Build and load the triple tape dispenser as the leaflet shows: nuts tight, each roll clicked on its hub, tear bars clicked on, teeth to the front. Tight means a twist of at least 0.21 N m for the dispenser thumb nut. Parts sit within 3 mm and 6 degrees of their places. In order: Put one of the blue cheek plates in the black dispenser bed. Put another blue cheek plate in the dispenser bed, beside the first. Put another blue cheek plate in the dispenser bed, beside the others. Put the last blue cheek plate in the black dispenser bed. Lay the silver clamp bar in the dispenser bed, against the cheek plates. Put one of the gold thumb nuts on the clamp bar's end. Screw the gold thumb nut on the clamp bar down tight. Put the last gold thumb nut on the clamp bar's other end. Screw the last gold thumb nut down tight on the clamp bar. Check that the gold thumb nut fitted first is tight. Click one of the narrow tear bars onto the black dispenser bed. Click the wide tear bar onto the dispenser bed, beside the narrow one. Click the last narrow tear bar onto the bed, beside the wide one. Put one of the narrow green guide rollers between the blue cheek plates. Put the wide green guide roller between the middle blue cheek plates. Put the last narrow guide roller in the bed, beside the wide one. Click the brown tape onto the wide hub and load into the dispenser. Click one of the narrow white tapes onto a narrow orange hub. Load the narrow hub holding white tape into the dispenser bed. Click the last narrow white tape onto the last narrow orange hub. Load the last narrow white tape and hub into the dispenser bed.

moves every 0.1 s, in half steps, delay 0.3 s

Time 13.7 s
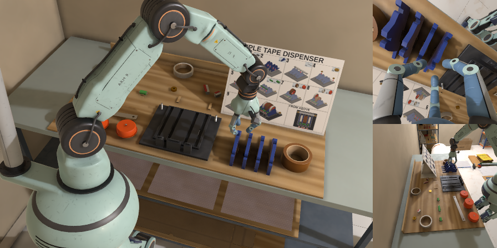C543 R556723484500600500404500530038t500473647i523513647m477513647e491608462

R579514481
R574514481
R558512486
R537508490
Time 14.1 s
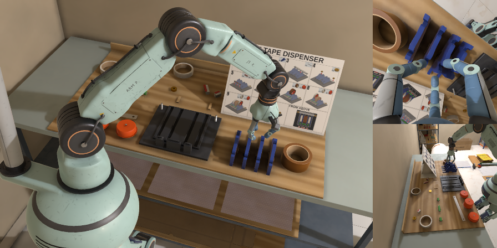C543 R573726481499600500404499529040t500472646i524514647m476514647e502618461

R516502495
hold
hold
hold
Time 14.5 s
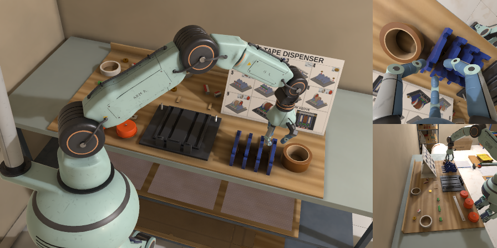C543 R585728477500600500404499529041t500471646i525515647m475515647e510628459

hold
R499512502
R499524502
R499536504
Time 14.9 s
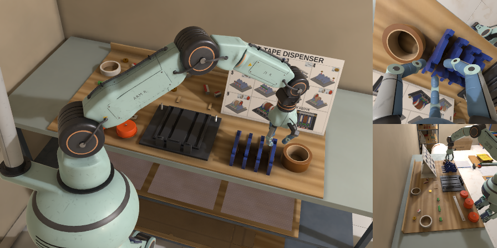C543 R586728477500600500404500529041t500471646i525515647m475515647e510629459

R499542504498498499500
R497536501
R497524501500500500500
hold
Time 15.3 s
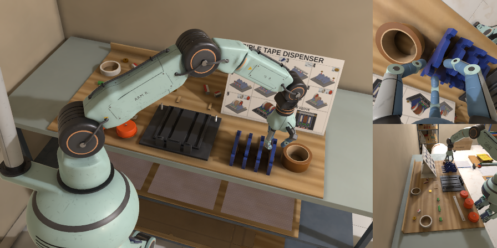C543 R586734478500600500404500529041t500471646i525515647m475515647e511631459

R500504500
hold
hold
Rt500506500i495497500m505497500
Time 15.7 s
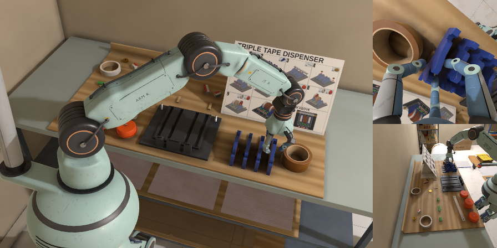C543 R585739478500600500404500528041t500471646i525515647m475515647e512633460

Rt500512500i490494500m510494500
Ri490494500m510494500
Rt500512500i489493500m511493500
Rt500503499i495497498m505497498
Rt500512494i485491491m515491491
Rt500521487i475484480m525484480
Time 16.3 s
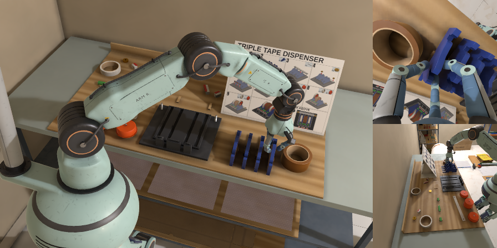C543 R585739478500600500404500528024t500481647i517510647m483510647e512633460

Rt500527482i472482476m528482476
Ri479483482m521483482
Rt500528482i480482482m520482482
Ri481481483
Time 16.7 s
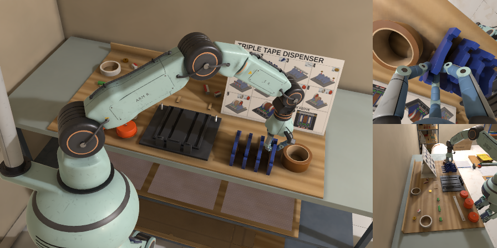C543 R585739478500600500404500528008t500485646i507507643m493507643e512634460

Rt500527483m519481483
hold
R500496500t500526483i482480482m518480482
R500482500
R500464500
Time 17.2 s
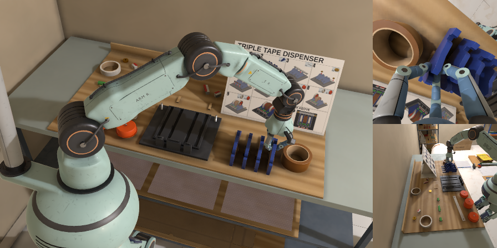C543 R585739478500600500404500528006t500485645i505507643m494507643e512634460

R497442501t500527483i483480483m517480483
R499428504
R499424502
R497426501500502500500t500528482i484479483m516479483
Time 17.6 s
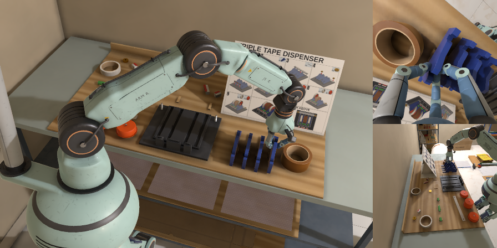C543 R585735478500600500404500528006t500485645i505507643m494507643e511632460

R490434505
R480448510
R461470520i485479484m515479484
R448488529
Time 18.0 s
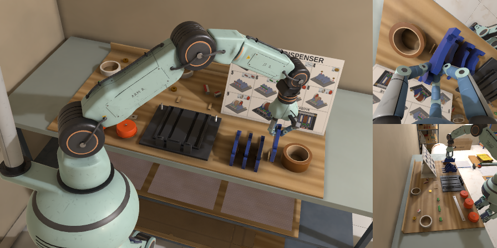C543 R585719478500600500404500529006t500485645i506507643m494507643e507624459

R438500532t500528481i486479485m514479485
R433504534
R431502533
R431502533i487478485m513478485
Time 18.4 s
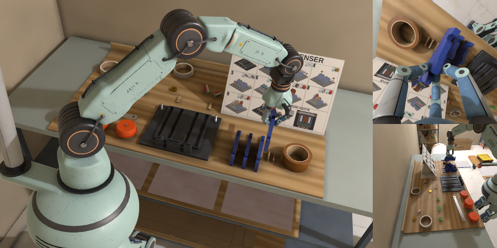C543 R577712482500600500404501529006t500485645i506507643m494507643e500616460

R431502533
R428504537t500529480i488478486m512478486
R428504537
R431504533
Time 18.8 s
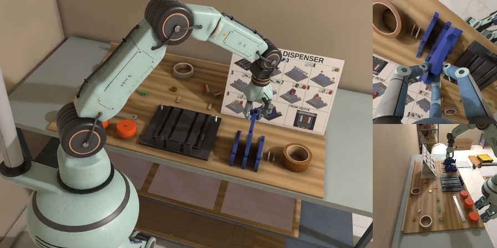C543 R563712490501600500404501529006t500485645i506506643m494506643e491609463

R432502532i489478487m511478487
R431502529
R426502523
R426504519i491478487m510478487
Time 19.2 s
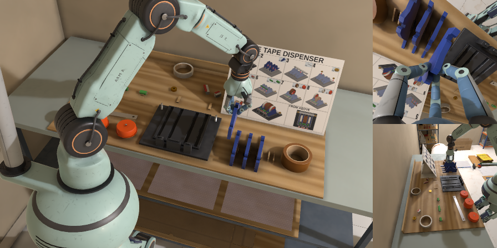C543 R547714498501600500404501529006t500484646i506506643m494506643e482603466

R428504519
R427504521
R431504523
R431504521t500531479m509478487
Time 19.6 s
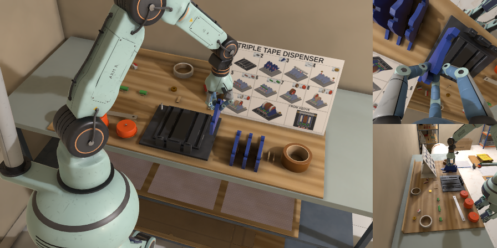C543 R531714503501600500404501529006t500484646i506506643m494506643e473598467

R430502520
R428502519
R428502519
R428504519
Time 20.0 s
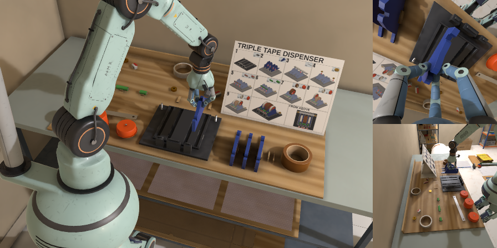C543 R516715508501600500404501529006t500484646i506506643m494505643e465595467

R427504521
R430508520
R441518518
R455530514
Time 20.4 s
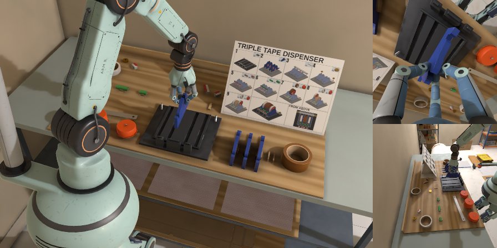C543 R500716512501600500404501529006t500484646i506506643m494505643e458592467

R474548508t500531478i492478488m509478488
R490560503
R497552501
R500536500
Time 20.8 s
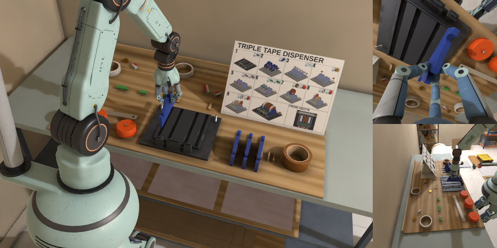C543 R487720516501600500404501529006t500484646i506506643m494505643e455592469

R499518497
hold
R500500500
Rt500527484i476484478m524484478
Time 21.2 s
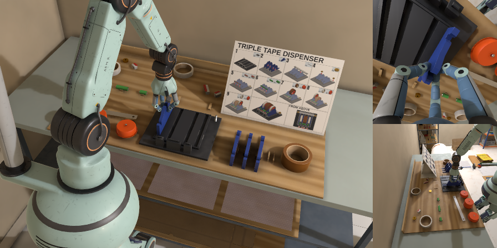C543 R485731517500600500404500529006t500484646i506506643m494505643e458597476

hold
hold
R498500499
R496502501
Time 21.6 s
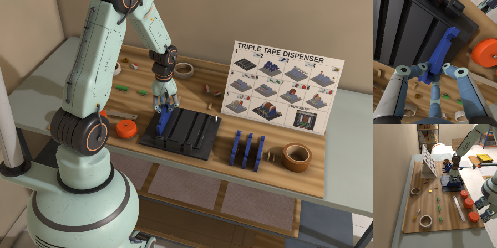C543 R485732517500600500404500529006t500484646i506506643m494506643e459597477

R493506502m523483478
R496508501
R498508499
R500508500
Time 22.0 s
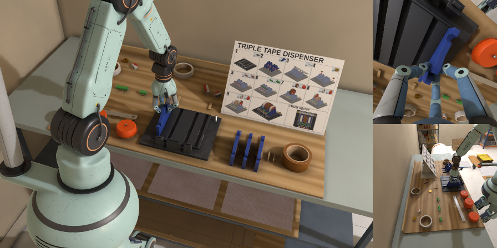C543 R485732517500600500404500529006t500485646i505507643m495506643e459597477

R500508500
R500508500
R500508500
R500500500
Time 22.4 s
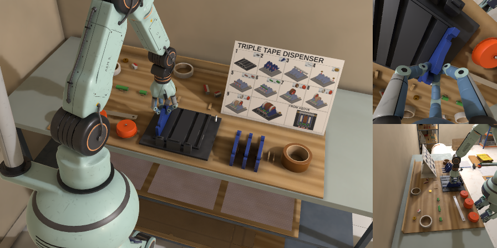C543 R484734517500600500404500529006t500485646i505506643m495506643e459598478

hold
hold
hold
hold
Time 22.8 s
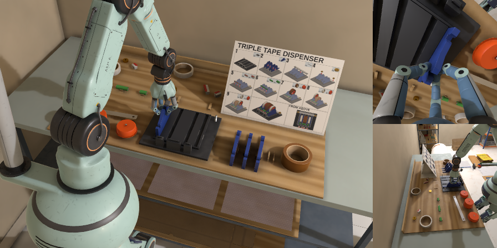C543 R484735517500600500404500529005t500485646i505506643m495506643e459599478

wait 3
R499502502
R501504503
R501506503
R499508502
hold
R501500503
hold
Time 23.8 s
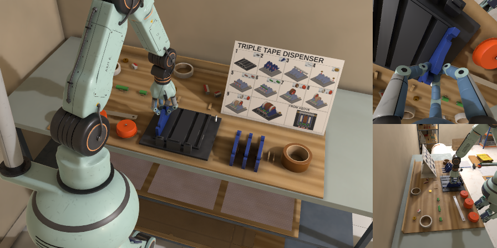C543 R484735517500600500404500529005t500485645i505506643m495506643e459599479

hold
hold
hold
hold
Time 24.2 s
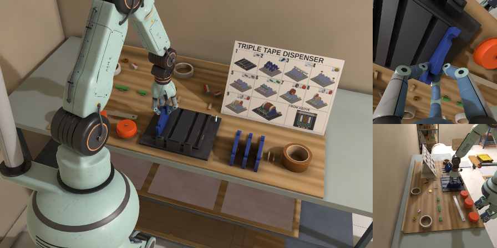C543 R485735517500600500404500529005t500485646i505506643m495506643e459599479

R498498499
R499498497
R499500497
R499502497
R499504497
hold
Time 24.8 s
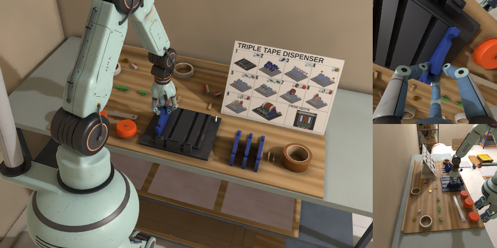C543 R484735517500600500404500529005t500485646i505506643m495506643e459599478

R501504498
R501506498
R499506497
R499508497
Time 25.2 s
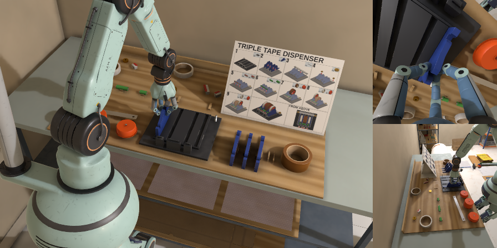C543 R484735517500600500404500529005t500485646i505506643m495506643e459599479

R500500500
hold
R499500497
hold
hold
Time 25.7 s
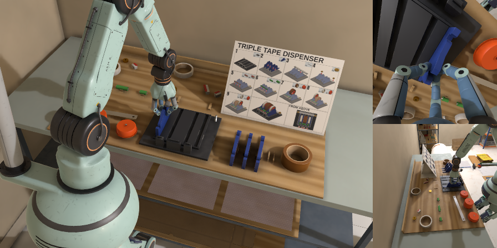C543 R484735517500600500404500529006t500485646i505506643m495507643e459599479

hold
hold
R499504497
R500506500
R499508497
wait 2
R501508498
R501510498
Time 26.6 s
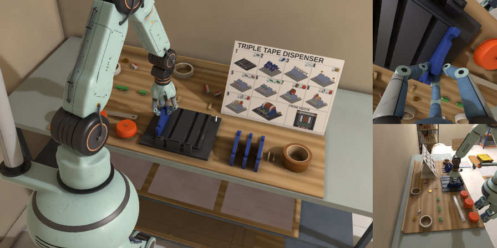C543 R484736517500600500404500529005t500485645i505506643m495507643e460599479

hold
hold
R499508497
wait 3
R500504500500500500500t500515492i486490489m514490489
R498506499t500501499i498499499m502499499
Rt500498500i501501500m499501500
Rt500496500i503502500m497502500
R501506498t500491500i510505501m490505501
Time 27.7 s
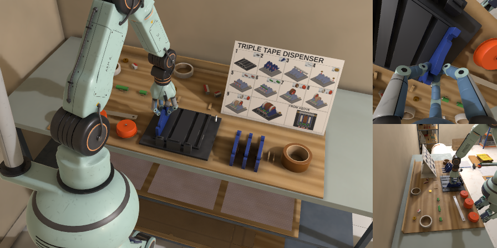C543 R484736517501600500404501529006t500485645i505507643m495507643e459599479

Rt500486500i515506502m485506502
Rt500490501i515505503m485505503
Rt500496501
Ri506502501m494502501
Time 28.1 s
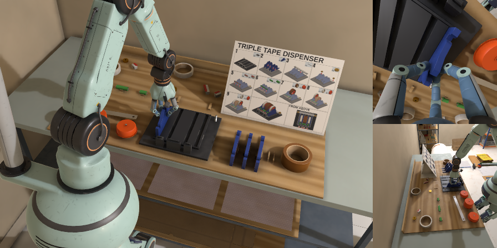C543 R484736517501600500404501529014t500480646i509509643m491509643e460599479

R499490502i503501501m497501501
R499470502
R503452499
R508438496
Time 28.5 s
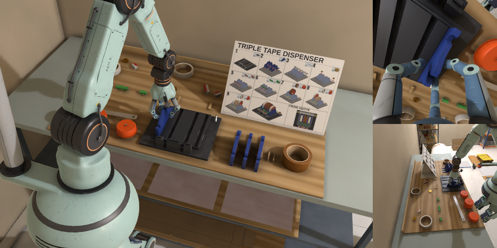C543 R484736517501600500404501529040t500470647i523514646m477514646e460599479

R523444489
R544464481499498502500
R564484475
R573498472500500500500
